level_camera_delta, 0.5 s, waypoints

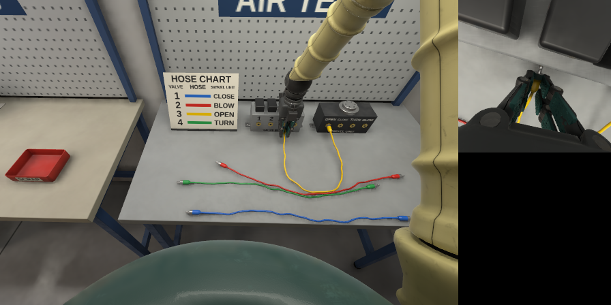R 229 615 625, 0 100 0, 100 0 -3, 15. Base. Camera 1523, 0 77 63, 100 0 0

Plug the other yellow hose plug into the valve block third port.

R501498506500500500492 B500500500
